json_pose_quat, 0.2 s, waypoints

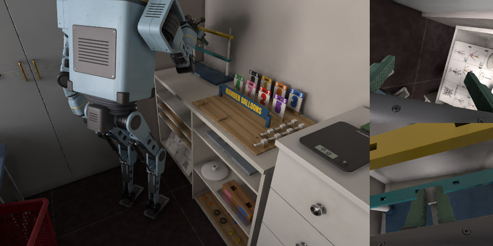R 633 -184 995, 62 -35 -70, -51 -86 -2, 15. L 132 297 441, 55 -22 -80, 66 -48 58, 110. Base. Camera -882 -819 1435, 74 39 -55, 45 -89 -3
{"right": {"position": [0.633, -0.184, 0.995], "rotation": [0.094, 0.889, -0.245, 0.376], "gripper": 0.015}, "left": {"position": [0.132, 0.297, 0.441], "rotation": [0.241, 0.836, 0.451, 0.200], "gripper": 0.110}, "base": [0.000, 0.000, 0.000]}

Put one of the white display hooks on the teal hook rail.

{"right": {"position": [0.664, -0.148, 0.996], "rotation": [0.094, 0.892, -0.236, 0.374], "gripper": 0.000}, "left": {"position": [0.132, 0.298, 0.441]}}
